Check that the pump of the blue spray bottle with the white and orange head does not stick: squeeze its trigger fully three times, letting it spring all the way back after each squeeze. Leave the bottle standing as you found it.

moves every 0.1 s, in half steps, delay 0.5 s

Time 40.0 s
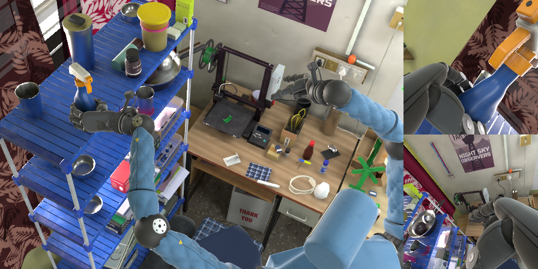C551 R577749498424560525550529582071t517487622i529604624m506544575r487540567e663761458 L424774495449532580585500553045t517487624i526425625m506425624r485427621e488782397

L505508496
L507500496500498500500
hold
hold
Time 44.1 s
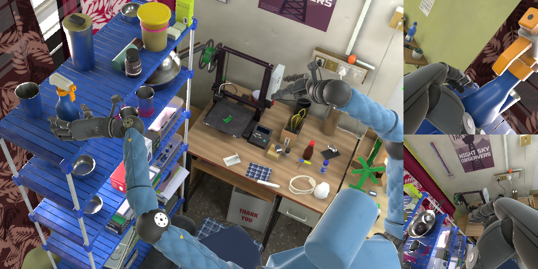C551 R577750498424560525550530582071t517487622i529604624m506544575r487540567e663761458 L418779489439531573577501564096t517510623i529396624m506395625r482398621e487783398

L543448462
L532462474
L517480487
hold
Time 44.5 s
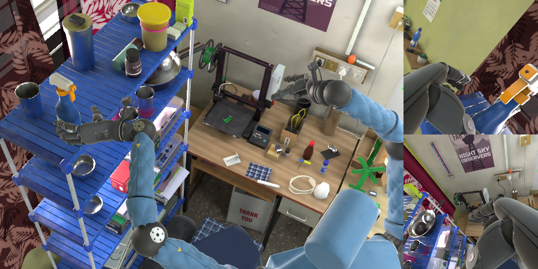C551 R577749498424560525550529582071t517487622i529604624m506544575r487540567e663761458 L429767478439531573577500564096t517513622i529394624m506393625r482393621e486778386

L503496497
hold
hold
hold
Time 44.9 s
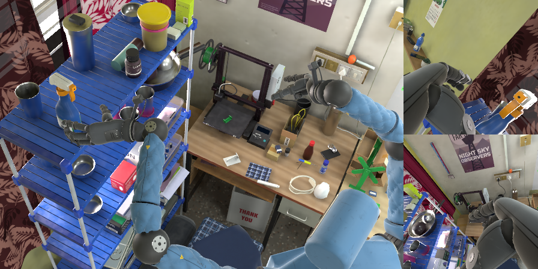C551 R577749498424560525550530582071t517487622i529604624m506544575r487540567e663761458 L435759472439532573577500564096t517513622i529394624m506393625r482393621e487775382

hold
hold
hold
hold
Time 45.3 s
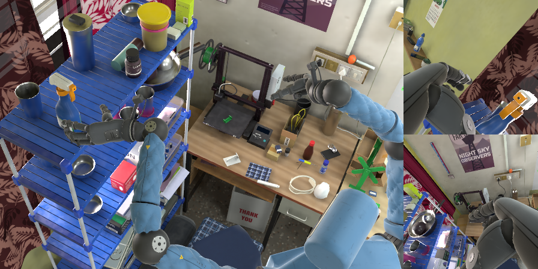C551 R577750498424560525550529582071t517487622i529604624m506544575r487540567e663761458 L435759472439532573577500564096t517513622i529394624m506393625r482393621e487775382

hold
hold
hold
hold
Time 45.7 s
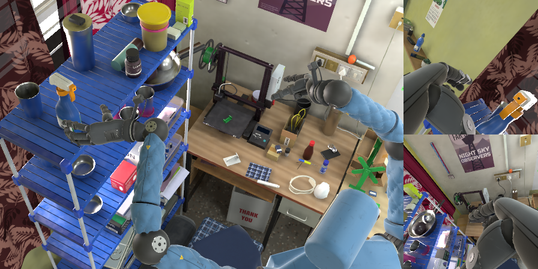C551 R577749498424560525550530582071t517487622i529604624m506544575r487540567e663761458 L435759472439532573577500564096t517513622i529394624m506393625r482393621e487775382

hold
hold
hold
hold
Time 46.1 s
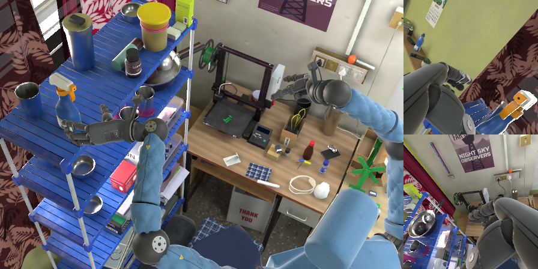C551 R577750498424560525550529582071t517487622i529604624m506544575r487540567e663761458 L435759472439532573577500564096t517513622i529394624m506393625r482393621e487775382

hold
hold
hold
hold
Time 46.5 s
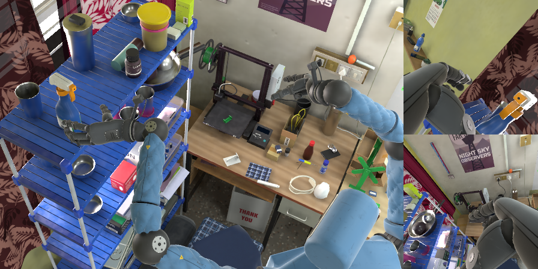C551 R577750498424560525550529582071t517487622i529604624m506544575r487540567e663761458 L435759472439532573577500564096t517513622i529394624m506393625r482393621e487775382

done
